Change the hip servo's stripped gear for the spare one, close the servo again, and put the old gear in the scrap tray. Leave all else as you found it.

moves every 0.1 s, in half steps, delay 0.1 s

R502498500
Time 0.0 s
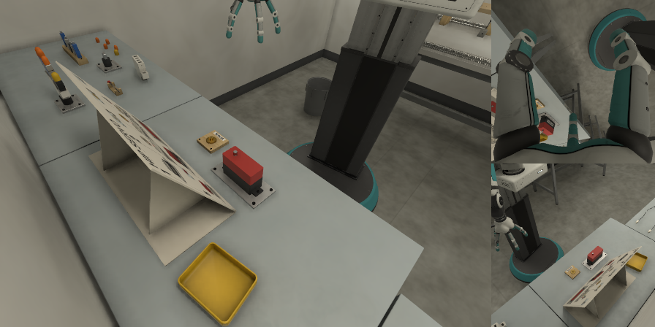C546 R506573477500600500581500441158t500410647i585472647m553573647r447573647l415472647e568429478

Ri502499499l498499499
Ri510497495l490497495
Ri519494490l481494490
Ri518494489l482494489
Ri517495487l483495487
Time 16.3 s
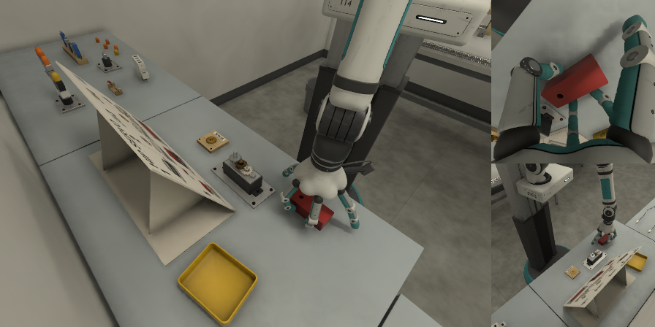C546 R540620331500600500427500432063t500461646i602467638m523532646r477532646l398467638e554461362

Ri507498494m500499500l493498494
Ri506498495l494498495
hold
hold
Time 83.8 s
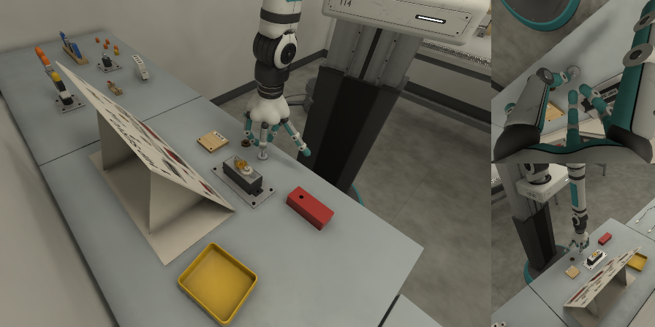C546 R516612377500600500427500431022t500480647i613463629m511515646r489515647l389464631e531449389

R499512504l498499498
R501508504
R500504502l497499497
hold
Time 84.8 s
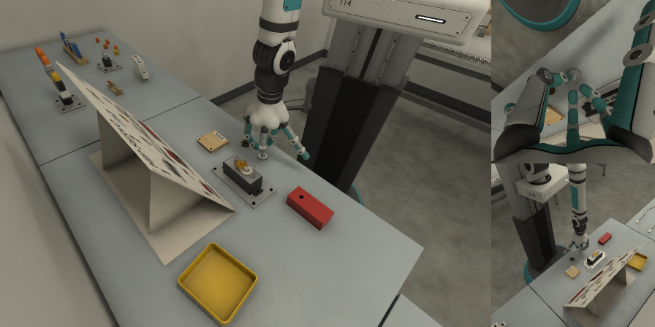C546 R516615378500600500427500431022t500480647i613463629m511515646r489515647l389464631e529452388

R500512502
R500516502
R500516500
R500514500
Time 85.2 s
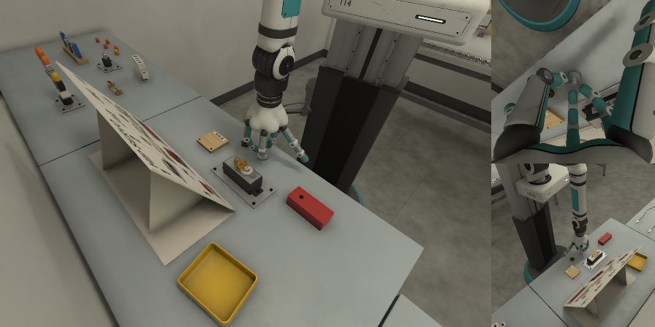C546 R516618378500600500427500431022t500480647i613463629m511515646r489515647l389464631e528454387

R500510500
R500506502
R502506502
hold
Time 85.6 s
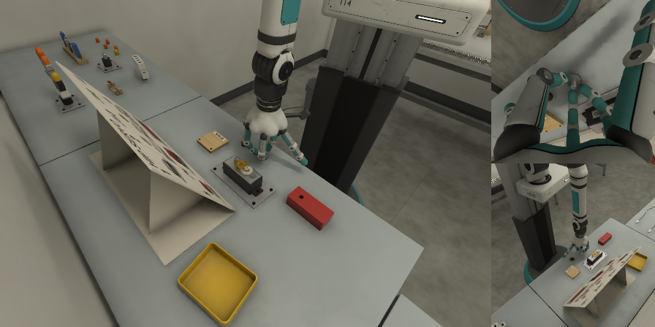C546 R516621377500600500427500431022t500480647i613463629m511515646r489515647l389464631e527457386

hold
hold
Rt500504500m498498500r502497500l498500499
Rt500505500m497497500r503496500
Rt500505500m497496500r503496500l499500499
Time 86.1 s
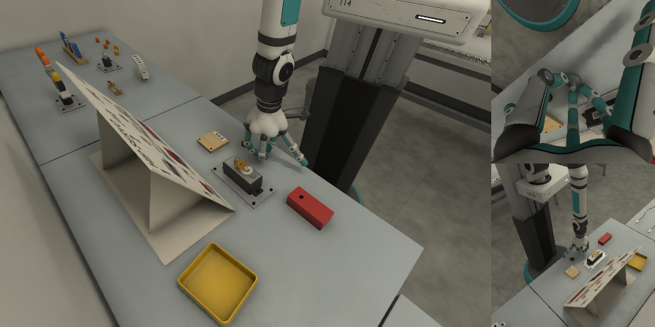C546 R516621377500600500427500431019t500483647i613463629m510515647r490514647l388464630e526457386

Rt500505500m497496500r503496500
Rt500505500m497496500r503496500
Rt500505500m497496500r504495500
Rm497495500
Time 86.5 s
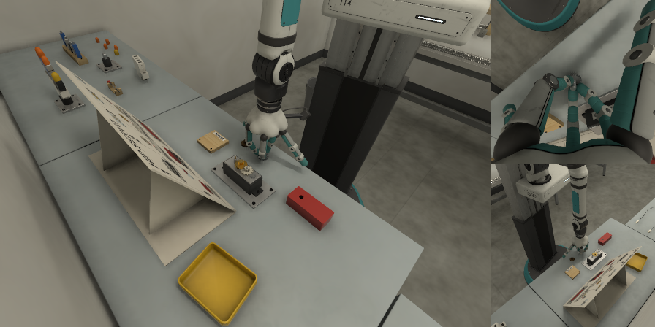C546 R516621377500600500427500431008t500488647i613463629m507510647r493510648l387463629e526457386

Rt500505497m498497498r503496497
Rt500513492i497501503m493491493r507490492l504501504
Rt500520486i494502505m489486488r511485487l506502505
Rt500521485i493503506m488484487r512484486l506502505
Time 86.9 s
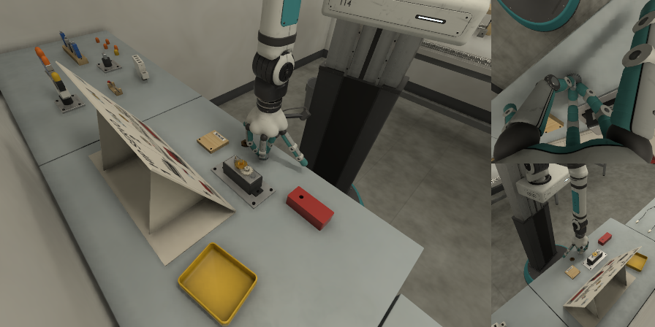C546 R516621377500600500427500431005t500490647i612464630m506509647r494508647l389464631e526457386

Ri494502505m489485487r512484487l506502505
Ri494502505l506502505
Ri494502505l506502505
Ri494502504l506502504
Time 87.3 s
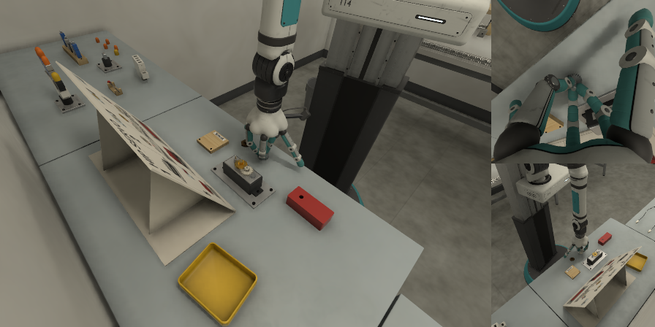C546 R516621377500600500427500431004t500491646i604466637m506509646r494508647l396466637e526457386

R500496502
R500490502
R500484502i496501502l504501502
R501480504i495502503l505502503
